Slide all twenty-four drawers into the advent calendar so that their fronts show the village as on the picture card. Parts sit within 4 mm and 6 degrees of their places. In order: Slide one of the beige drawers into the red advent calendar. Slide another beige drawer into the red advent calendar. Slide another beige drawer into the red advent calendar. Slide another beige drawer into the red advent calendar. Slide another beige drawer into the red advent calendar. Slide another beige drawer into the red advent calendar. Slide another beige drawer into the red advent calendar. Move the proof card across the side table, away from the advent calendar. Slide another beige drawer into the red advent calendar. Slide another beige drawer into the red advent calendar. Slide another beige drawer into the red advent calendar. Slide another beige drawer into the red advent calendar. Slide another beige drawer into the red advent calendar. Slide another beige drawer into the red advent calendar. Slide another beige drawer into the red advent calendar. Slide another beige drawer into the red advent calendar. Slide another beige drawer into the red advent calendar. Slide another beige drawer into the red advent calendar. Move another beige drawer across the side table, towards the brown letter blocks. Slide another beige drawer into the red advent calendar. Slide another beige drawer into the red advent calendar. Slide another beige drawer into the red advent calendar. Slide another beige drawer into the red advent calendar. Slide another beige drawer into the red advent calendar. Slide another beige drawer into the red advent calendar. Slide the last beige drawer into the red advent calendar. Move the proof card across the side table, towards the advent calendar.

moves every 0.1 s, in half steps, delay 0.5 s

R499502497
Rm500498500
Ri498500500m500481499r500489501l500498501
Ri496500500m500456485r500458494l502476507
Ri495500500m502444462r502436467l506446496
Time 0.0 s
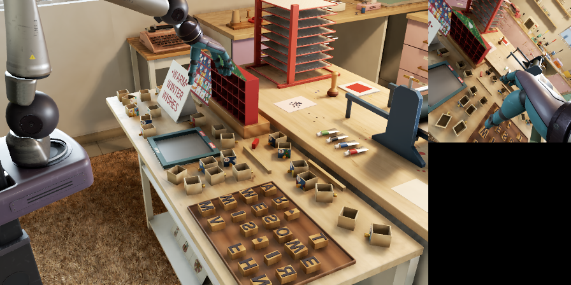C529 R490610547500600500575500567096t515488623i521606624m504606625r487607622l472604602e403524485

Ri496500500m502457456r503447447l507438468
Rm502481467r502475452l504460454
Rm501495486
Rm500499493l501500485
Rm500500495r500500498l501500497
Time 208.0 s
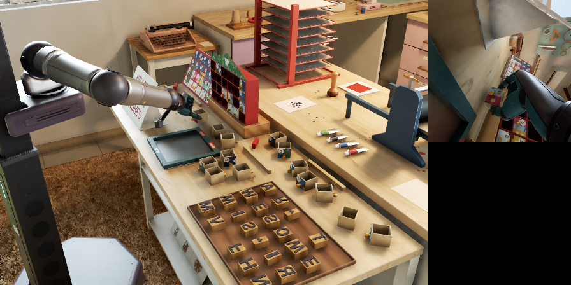C529 R474683643568564535454500589025t515518625i516572626m507544563r490541557l479541552e424610528

R524480550502506496500
R535496542
R538510531
R537510521
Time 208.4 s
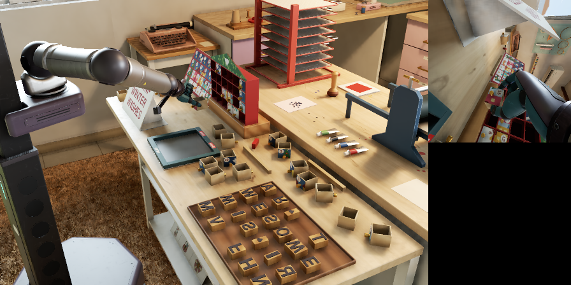C529 R474671647570563535456500590025t515518624i516572626m507545563r490542556l478542551e427595534

R535496515
R530500511
R522502509
hold
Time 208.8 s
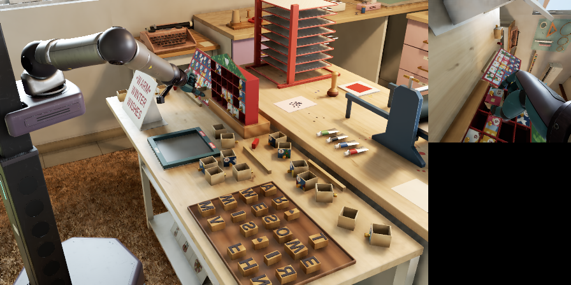C529 R480668655571562533458500591025t515518624i516572626m507545563r490542556l478542551e431590543

hold
hold
Rt502511498r500501500
hold
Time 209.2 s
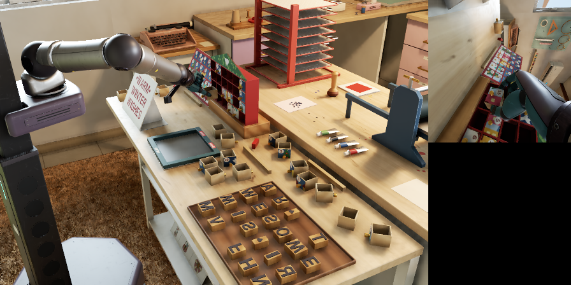C529 R485668657571562533458500591025t515518624i516572626m507545563r490542556l478542551e433594544

R500500500
R501496503499502502500
R504492505498504504500
R504490506498506504500
R504490506496506503500
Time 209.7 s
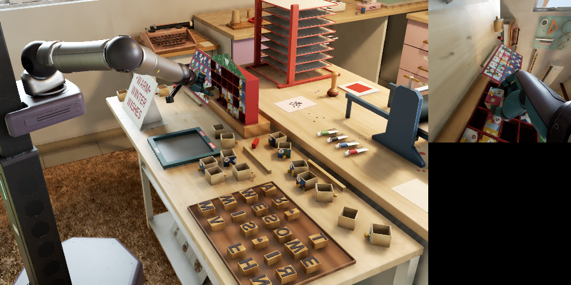C529 R486668657572561533458500591025t515518624i516572626m507545563r490542556l478542551e433595544

R500492504
hold
hold
hold
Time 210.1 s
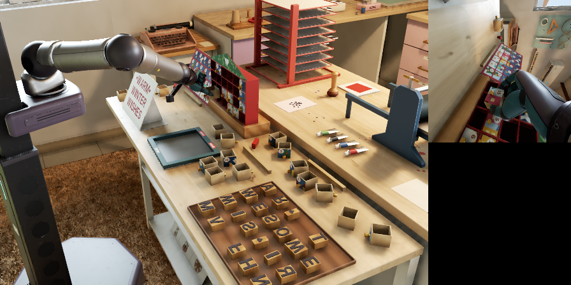C529 R487667658571563532459500591025t516518624i516572626m507545563r490543556l478542551e434591546

hold
R500500500502498496500
R500500500501496494500
R500500500
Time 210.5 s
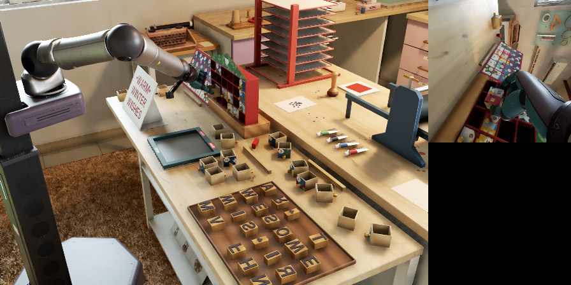C529 R487666658571564530461501592025t516518624i516572626m507545563r490543556l478542551e434587549

hold
hold
R498500499499498497500
R500500500499496497500
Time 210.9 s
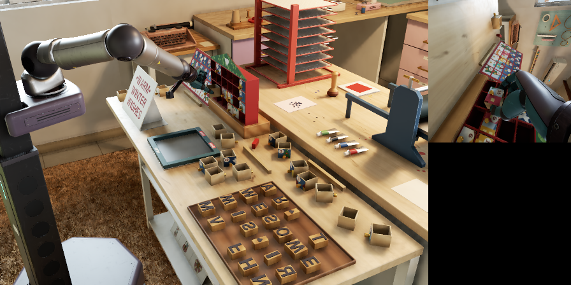C529 R487666659572563531460501592025t516518624i516572626m507545563r490543556l478542551e434589548

R502500501
R504500502
R507500504
R511500505
R512500506
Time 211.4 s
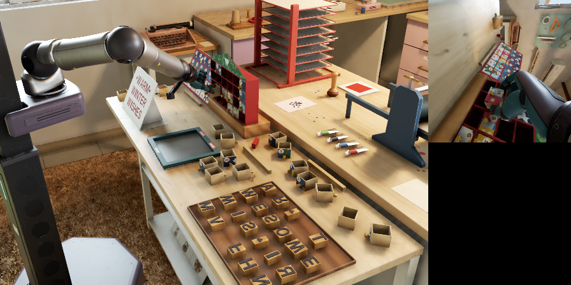C529 R487666659572561531459502591025t516518624i516572626m507545563r490543556l478542551e434590547

R514500507
R514500507
R516500508
R516500508t499511498
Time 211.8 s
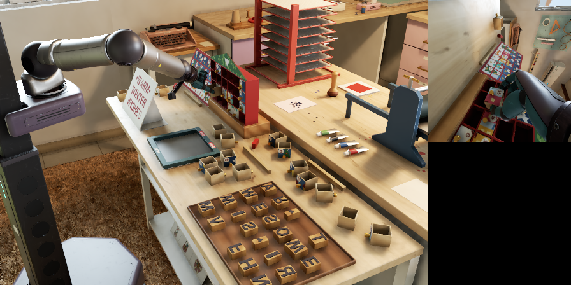C529 R488665659572561532458502591025t516518624i516572626m507545563r490543556l478542551e434591547

R514500507
hold
hold
R499500502
